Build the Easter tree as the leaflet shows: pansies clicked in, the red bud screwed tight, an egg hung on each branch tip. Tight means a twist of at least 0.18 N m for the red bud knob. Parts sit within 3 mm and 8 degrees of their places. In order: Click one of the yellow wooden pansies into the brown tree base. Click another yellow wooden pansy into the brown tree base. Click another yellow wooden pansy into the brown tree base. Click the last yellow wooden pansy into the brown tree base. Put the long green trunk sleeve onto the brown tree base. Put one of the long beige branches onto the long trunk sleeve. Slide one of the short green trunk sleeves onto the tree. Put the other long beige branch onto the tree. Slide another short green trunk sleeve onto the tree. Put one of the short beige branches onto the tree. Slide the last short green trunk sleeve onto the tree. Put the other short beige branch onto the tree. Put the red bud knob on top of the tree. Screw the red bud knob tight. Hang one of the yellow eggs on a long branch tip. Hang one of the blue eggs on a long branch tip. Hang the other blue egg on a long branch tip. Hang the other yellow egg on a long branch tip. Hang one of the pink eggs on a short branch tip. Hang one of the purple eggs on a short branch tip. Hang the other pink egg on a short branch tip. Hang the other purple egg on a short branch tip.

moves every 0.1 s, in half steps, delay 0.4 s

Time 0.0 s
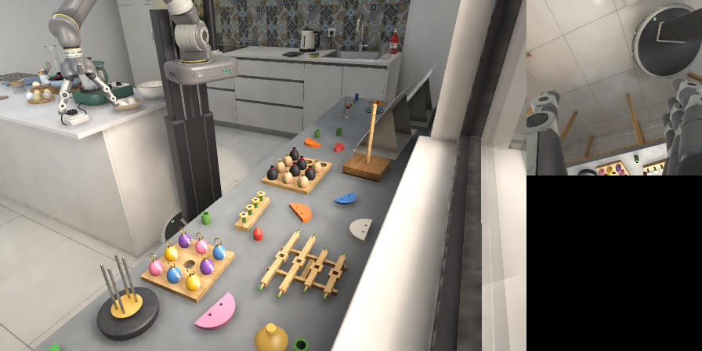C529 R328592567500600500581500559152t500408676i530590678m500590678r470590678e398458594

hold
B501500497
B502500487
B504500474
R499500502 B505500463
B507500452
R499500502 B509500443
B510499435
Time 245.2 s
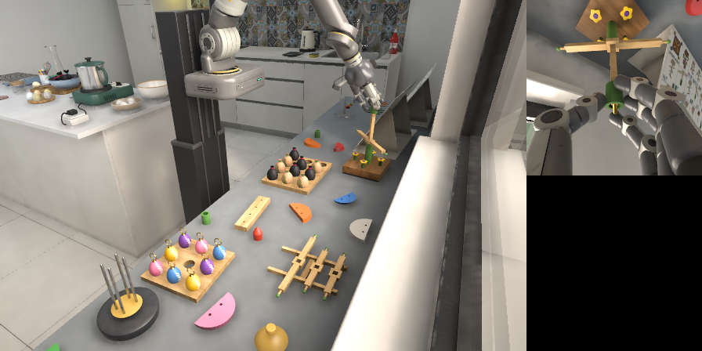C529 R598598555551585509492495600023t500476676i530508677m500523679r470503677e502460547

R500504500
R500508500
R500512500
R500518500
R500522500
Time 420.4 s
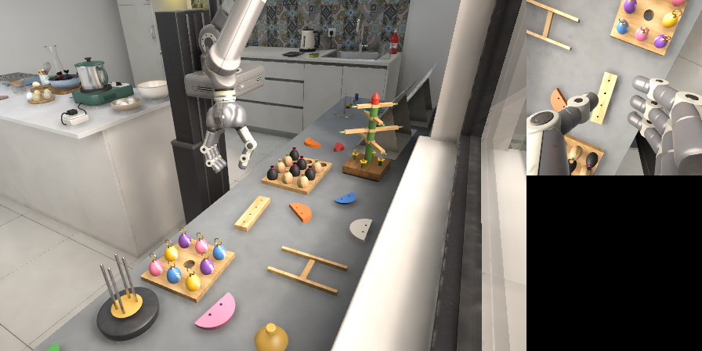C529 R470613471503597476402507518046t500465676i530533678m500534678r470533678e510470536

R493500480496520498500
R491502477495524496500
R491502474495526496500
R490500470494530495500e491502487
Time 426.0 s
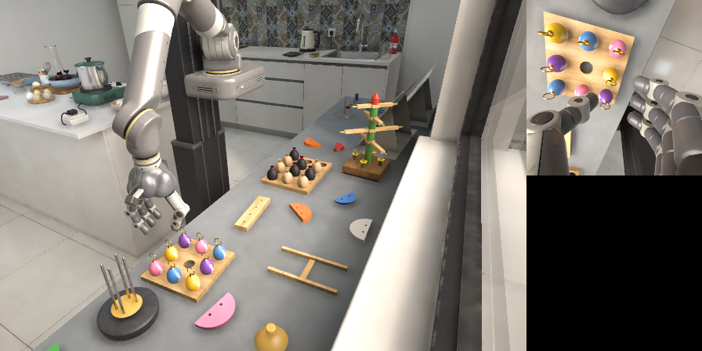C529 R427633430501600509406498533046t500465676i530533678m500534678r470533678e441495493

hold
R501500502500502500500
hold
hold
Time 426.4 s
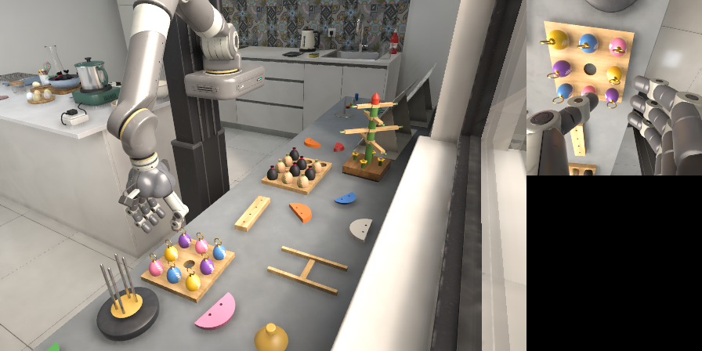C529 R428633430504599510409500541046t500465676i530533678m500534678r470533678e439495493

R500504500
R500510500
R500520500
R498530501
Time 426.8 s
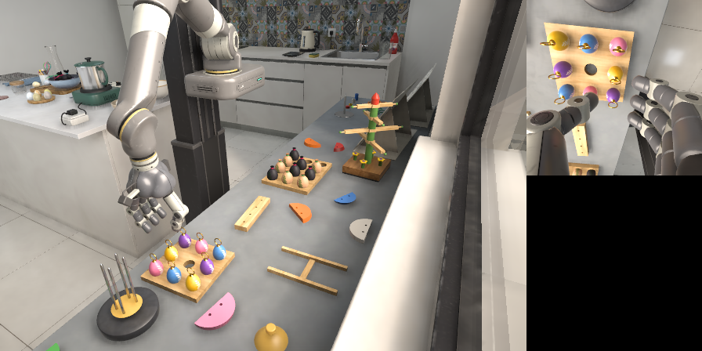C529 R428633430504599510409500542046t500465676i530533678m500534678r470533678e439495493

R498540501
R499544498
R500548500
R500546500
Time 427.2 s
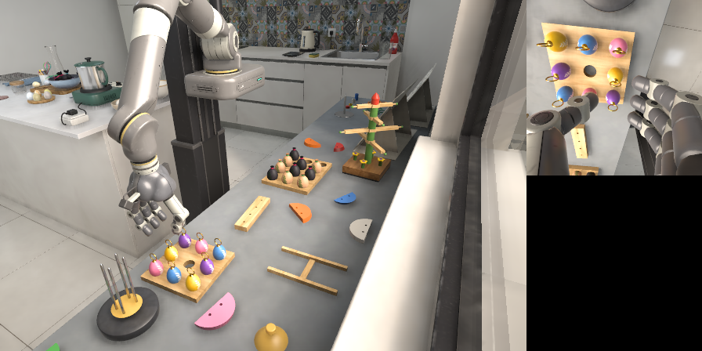C529 R428637430504599510409500542046t500465676i530533678m500534678r470533678e439498491

R501542502
R501538502
R500532500
R498526501
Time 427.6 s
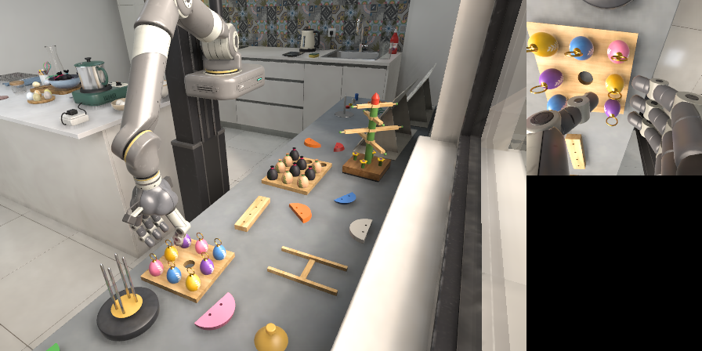C529 R427647430504599510409500542046t500465676i530533678m500534678r470533678e438506488

R498520501
R498516501
R500510500
R500506500
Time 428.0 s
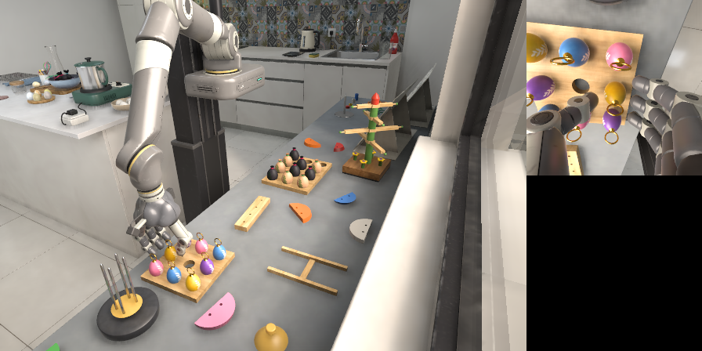C529 R428655430504599510409500542046t500465676i530533678m500534678r470533678e438511486

R500504500
hold
hold
hold
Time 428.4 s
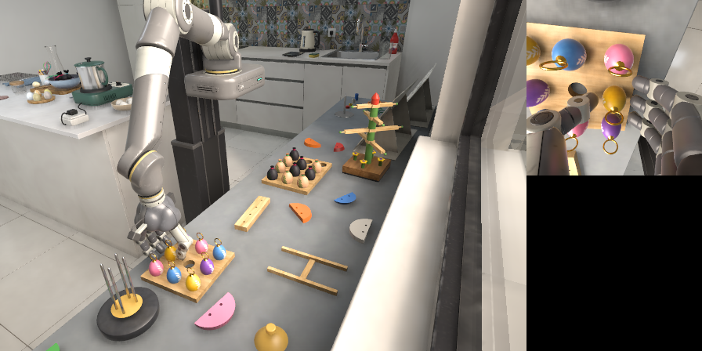C529 R427657430504599510409500542046t500465676i530533678m500534678r470533678e438513485

Rt500505500i500495500m500494499r500496500
hold
Ri500495500m500494500r500496500
Rt500505500i500495500m500496500r500496500
Rt500501500i500499500m500501500r500500501
Rt500503499i500498499m500499499r500499500
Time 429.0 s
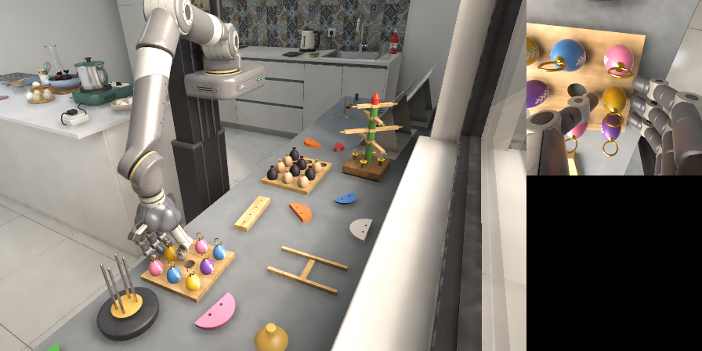C529 R427658430504599510409500542042t500466676i530531678m500532678r470532678e438513485

Rt500503499m500498500r500499500
Ri500498500
Rt500503500m500498500
hold
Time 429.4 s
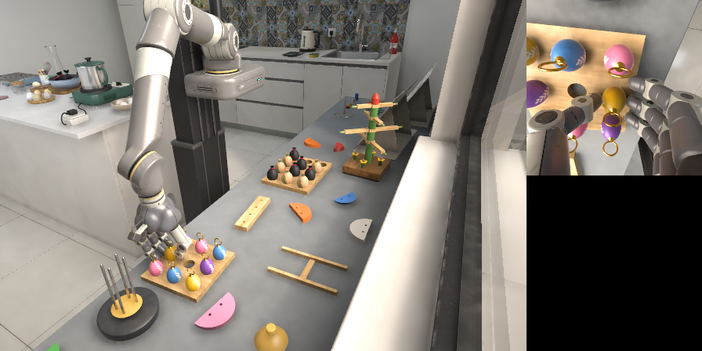C529 R427658430504599510409500542034t500470676i530527678m500528678r470529678e438513485

Rm500497499r500499500
Ri500499500r500498500
Rt500503500
R500498500
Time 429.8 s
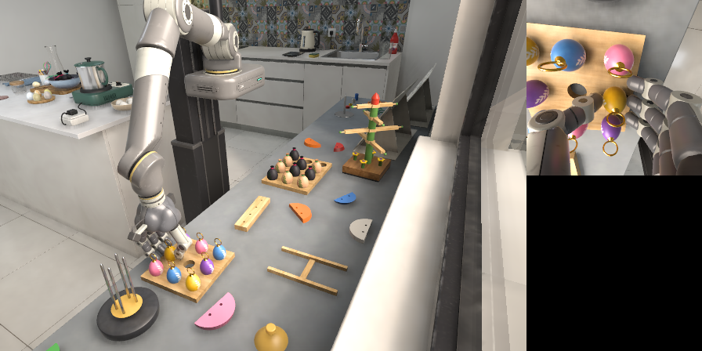C529 R427658430504599510409500542032t500472675i530525678m500528678r470528678e438513485

R503494500i500499500m500496500e492496503
R501488502t500503499r500499500e492490503
R498482501
R499474498t500502499m500496499
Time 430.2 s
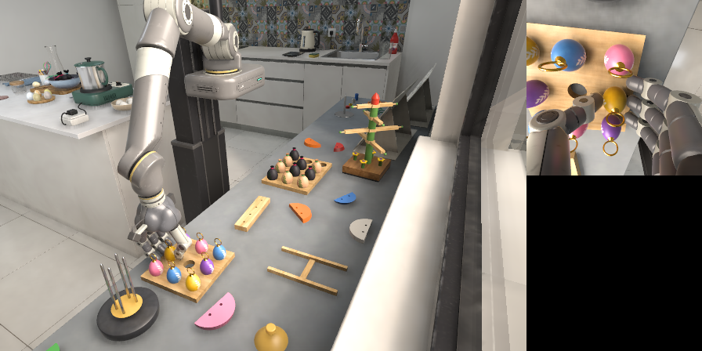C529 R427658430504599510409500542032t500472676i530525678m500528678r470526678e438513485

R499468498t500501500
R500458500m500497499r500501500
R501452502t500501500i500501500
R500448500t500501500
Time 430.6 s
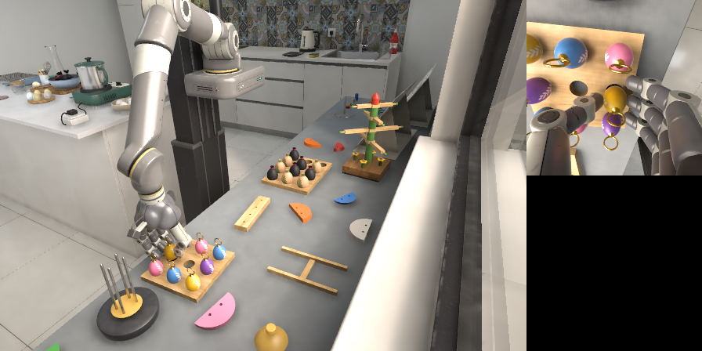C529 R427655430504599510409500542032t500473676i530524678m500528679r470525678e437510486

R498450501
R498456501
R499462498
R502470499
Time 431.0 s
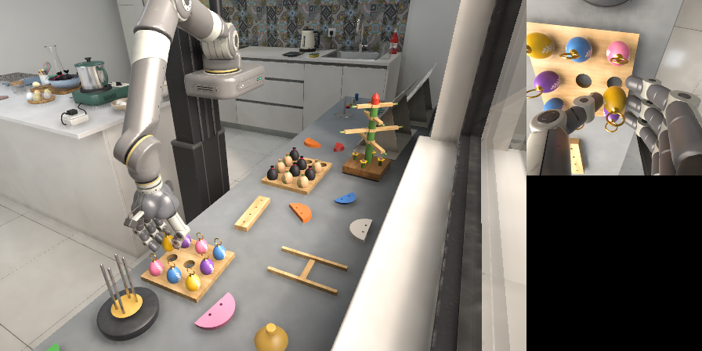C529 R427644430504599510409500542032t500472676i530524678m500527679r470526678e438502489

R501482502
R500490500
hold
hold
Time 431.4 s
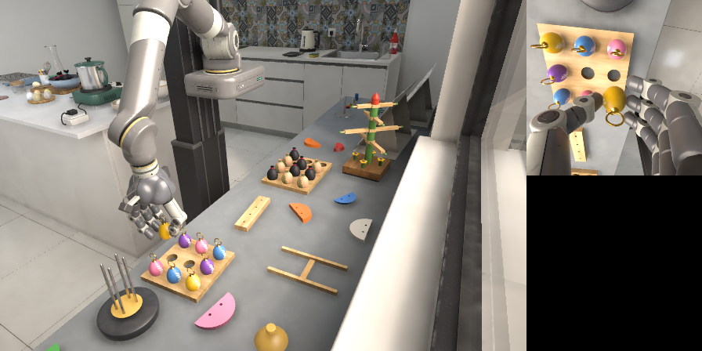C529 R427635430504599510409500542032t500472676i530525678m500527679r470526678e439497492

hold
hold
hold
hold
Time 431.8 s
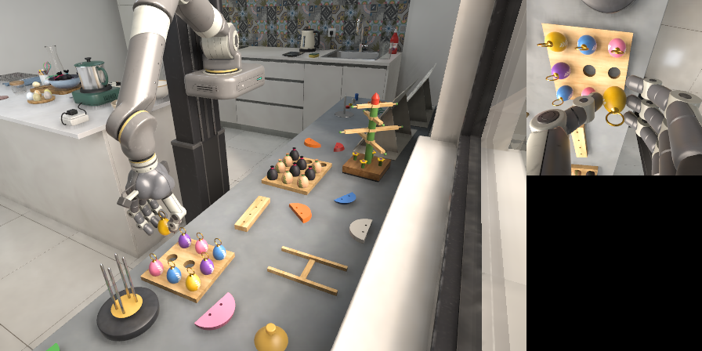C529 R427634430504599510409500542032t500472676i530525678m500527679r470526678e439496492

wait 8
R500504500
R502512499
R500526500
R500538500e488526491
R500546500e489532488
R500546500
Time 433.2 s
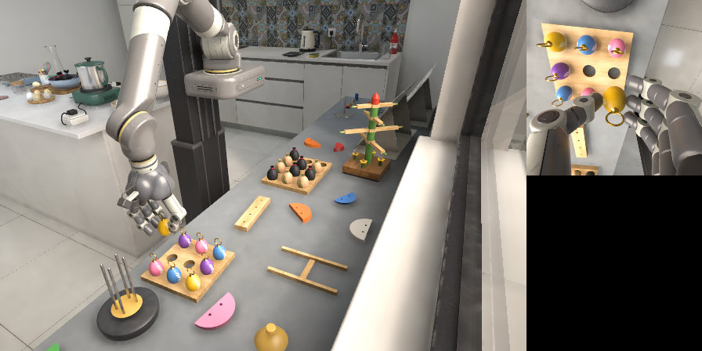C529 R427635430504599510409500542032t500472676i530525678m500527679r470526678e439497491

R500542500
R501538502
R501532502
R500528500
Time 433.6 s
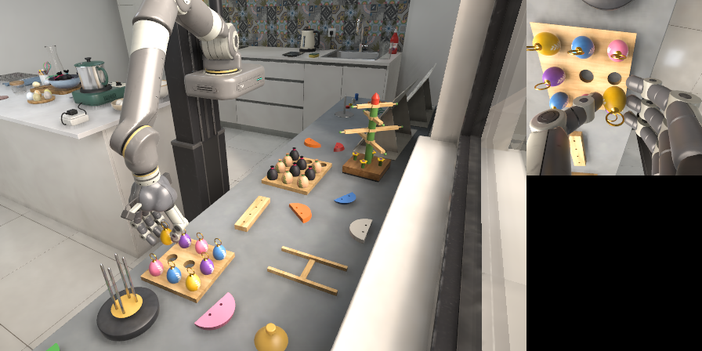C529 R427645430505599510409500542032t500472676i530525678m500527679r470526678e438504489

R500526500
R500524500
R501518502
R500514500
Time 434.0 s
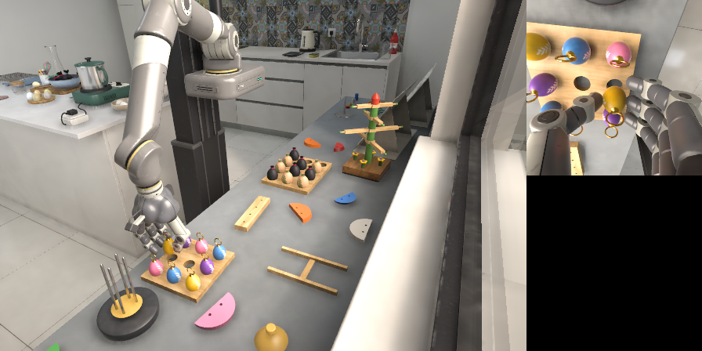C529 R427652430504599510409500542032t500472676i530525678m500527679r470526678e437509487

R500508500
R500506500
hold
hold
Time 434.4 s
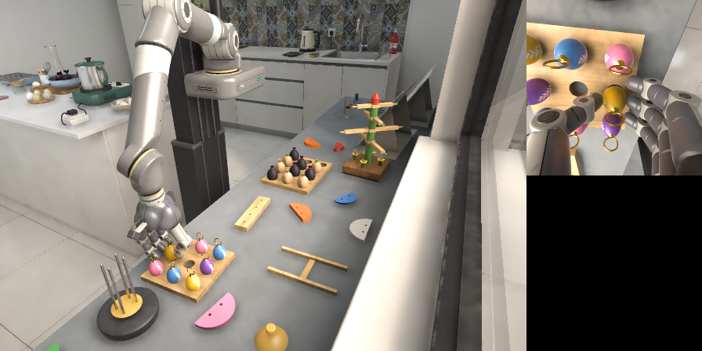C529 R427657430504599510409500542032t500472676i530525678m500527679r470526678e437513486

hold
Rt500501500m500498500
Rt500501500m500499500
R501500502t500499500i500501500m500501500r500501500
Rt500498500i500503500m500502500r500503500
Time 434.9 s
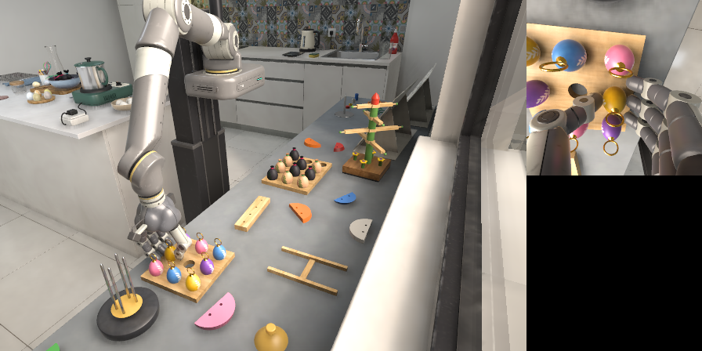C529 R427657430504599510409500542032t500472676i530525678m500527679r470526678e437513485

Rt500496500i500504500m500504500r500504500
Rt500495500i500505500m500505500r500505500
Rt500494500i500506500r500505500
Ri500505500
Rm500501499
hold
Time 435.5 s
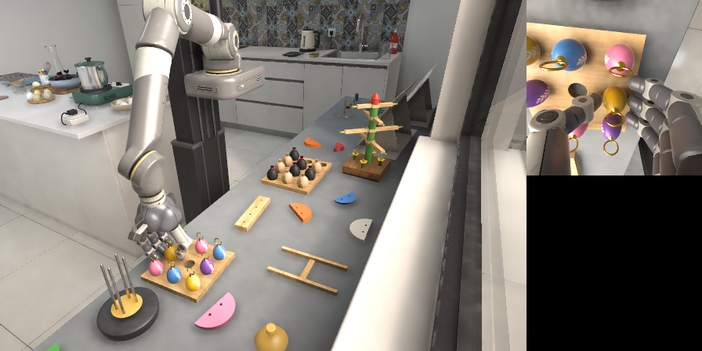C529 R428658430504599510409500542039t500469676i530528678m500531679r470529678e437513485

Rr500501500
Rt500500499
R500498500
R500490500
R500482500
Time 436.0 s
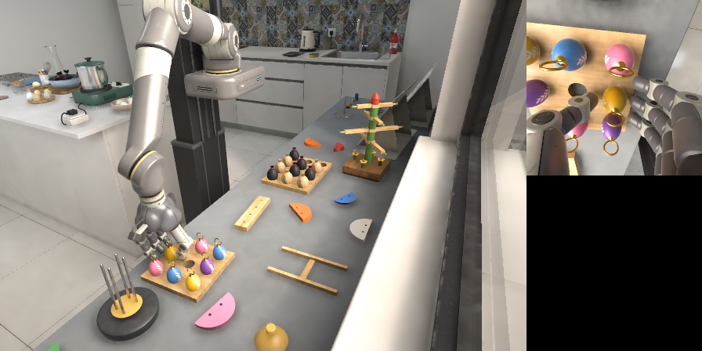C529 R428658430504599510409500542046t500464676i530533678m500533678r470533678e437513485

R500470500
R500456500
R500440503
R502428506500498500500e499446523
R517418513500494500500
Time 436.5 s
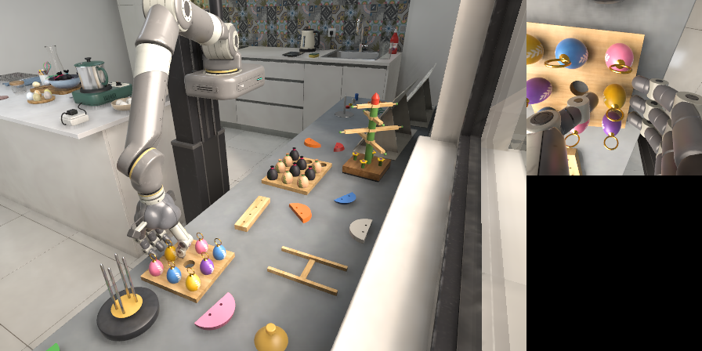C529 R427654430504599510409500542045t500465676i530533678m500533678r470533678e438510486

R535414521500492500500
R558424534500486500500
R572438547499482498500
R576448553499480498500
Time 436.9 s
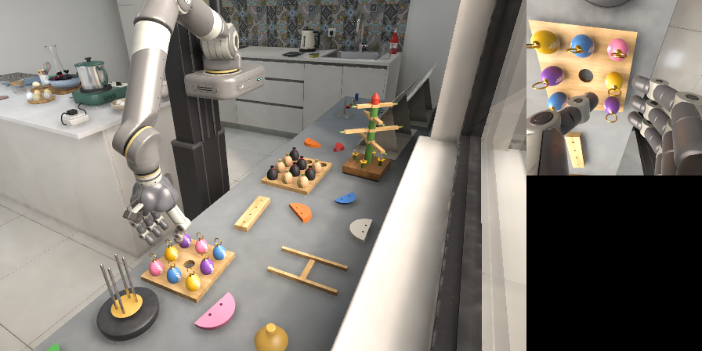C529 R429638431504599509408500540045t500465676i530533678m500533678r470534678e439497492

R578450552500478500500e532440543
R578452552500478500500
R575454551500480500500
R578454555499480498500
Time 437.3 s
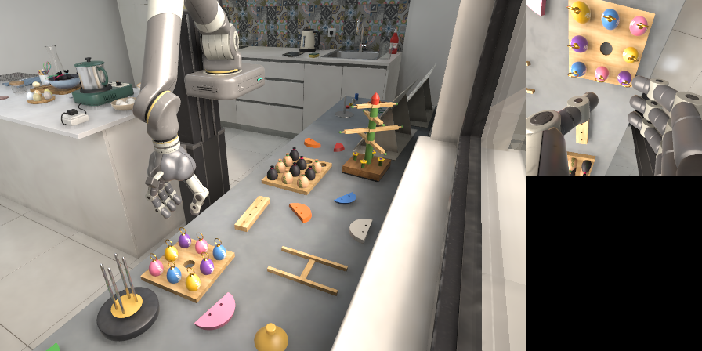C529 R443624440503600508404501528045t500465676i530533678m500533678r470534678e447481501

R576452556497478500500
R576452556498478501500
R579450553500480500500
R580452551500480500500e519464553
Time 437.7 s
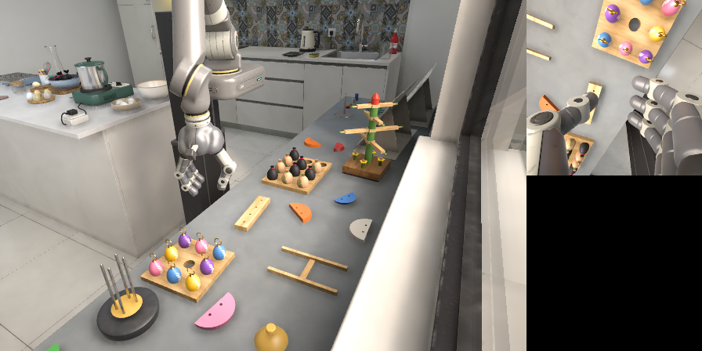C529 R461613451502600506401501512045t500465676i530533678m500533678r470534678e454469511

R578454552500480500500
R579454553499478498500
R579456553499478498500
R576458556500478500500
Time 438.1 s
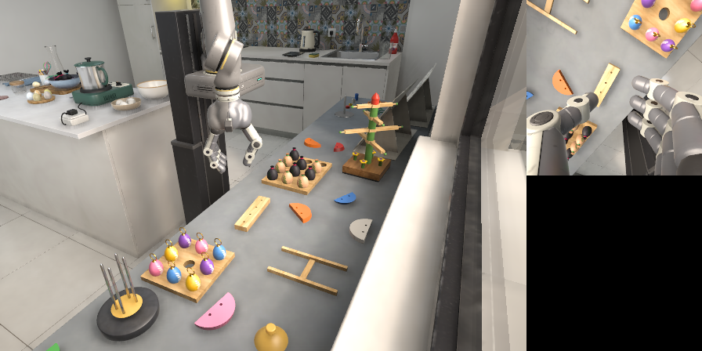C529 R478602463501600504400501496045t500465676i530533678m500533678r470534678e461459524

R576460559500478500500
R577464560499476498500
R580468561499474498500
R581468559500474500500
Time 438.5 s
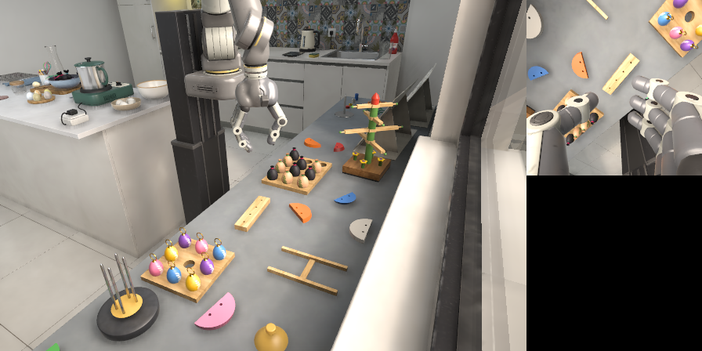C529 R497591476500600503403500477045t500465676i530533678m500533678r470534678e466453536

R580470558500474500500
R581472559499472498500
R581476562500470500500
R581478562500470500500e512498509
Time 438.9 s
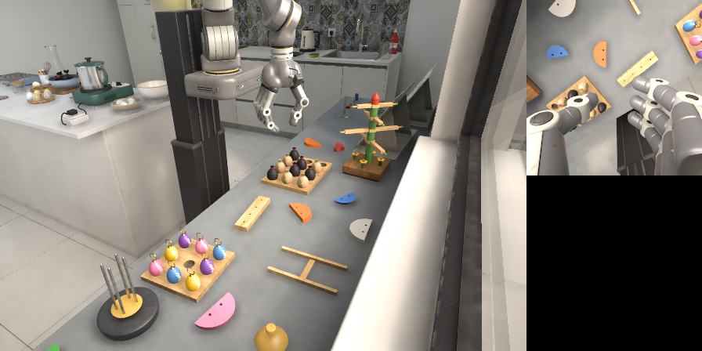C529 R513585488500600501408500461045t500465676i530533678m500533678r470534678e469449546

R581482562502470499500
R579484563502470499500
R583486568500468497500
R584490570499468498500
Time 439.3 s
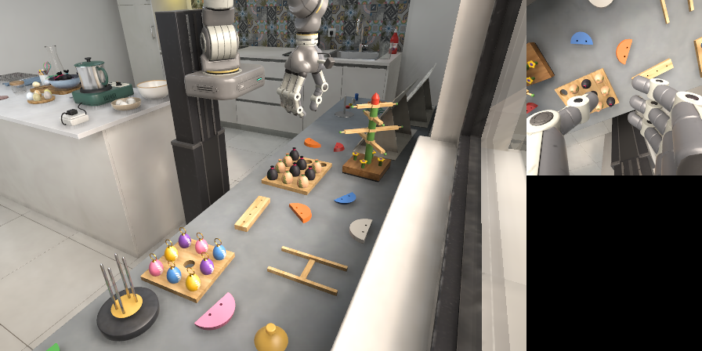C529 R533579503499600500421499439045t500465676i530533678m500533678r470534678e472448551

R580494568500468500500
R581498567502466499500
R581498567502466499500
R581498567502466499500e543520481
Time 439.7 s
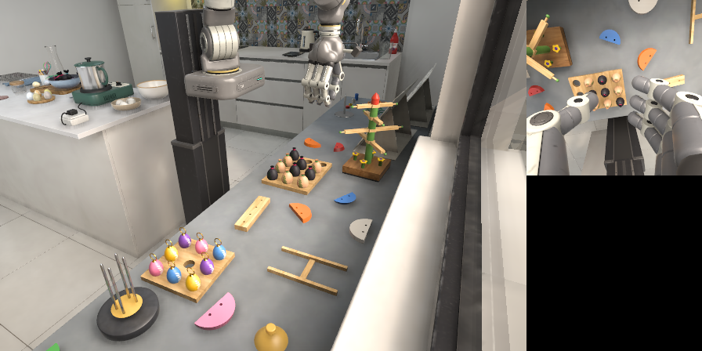C529 R549576516500600500435499424045t500465676i530533678m500533678r470534678e478449552

R581498567500466500500e547522480
R579498563500466500500e550524483
R576496559502468499500
R570496555500472497500
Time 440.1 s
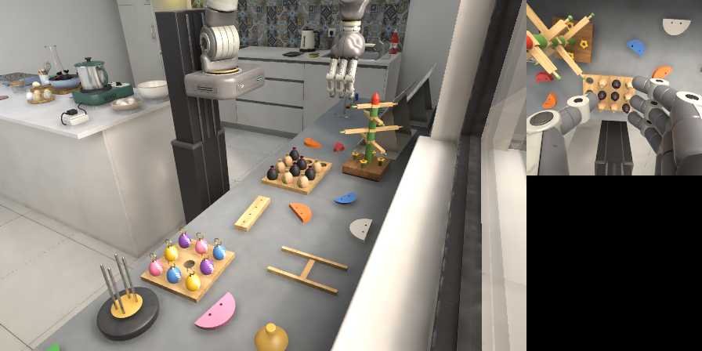C529 R568576531499600500457500410045t500465676i530533678m500533678r470534678e487453548

R564498550500476497500
R553504545502478499500
R546510538500482500500
R537518530499490498500
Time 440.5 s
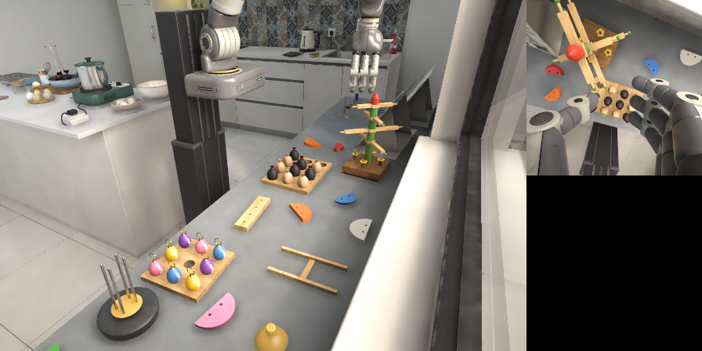C529 R585575544499600500480500402045t500465676i530533678m500533678r470534678e498458546

R528524524
R519524519502498499500
R514522512
R510516507
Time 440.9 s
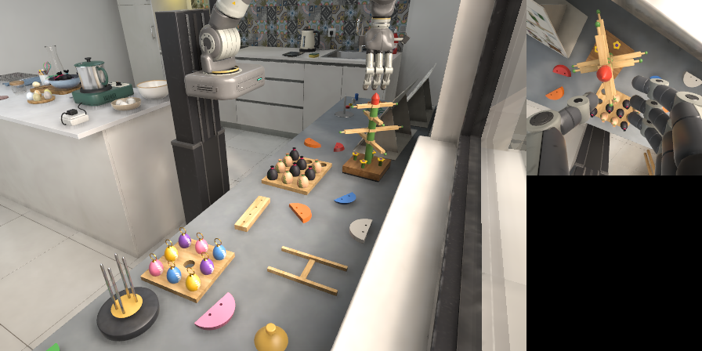C529 R596578553499600500494500400045t500465676i530533678m500533678r470534678e508463545

R506508505
R502504503
hold
hold
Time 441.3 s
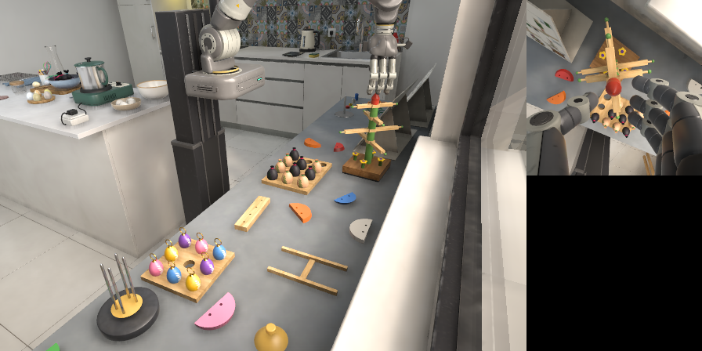C529 R599582555499600500495500400045t500465676i530533678m500533678r470534678e512467545

hold
R500502500
R500508500
R502516499
R502522499
